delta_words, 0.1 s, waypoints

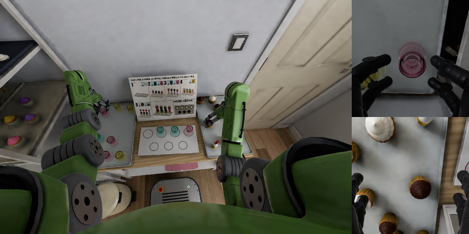R 255 605 354, 0 100 0, -100 0 -9, 126, tips 18 -74 147, 18 74 147, -18 74 147, -18 -74 147. L -510 646 490, 0 100 0, -100 0 -9, 54, tips 18 35 147, 18 -35 146, -18 -35 147, -18 35 146. Base. Camera 727, 0 84 55, 100 0 0

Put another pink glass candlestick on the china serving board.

R right 0 tipaway 0 L left 1 down 18t500500500i500500501m500500500r500500500 B500500500
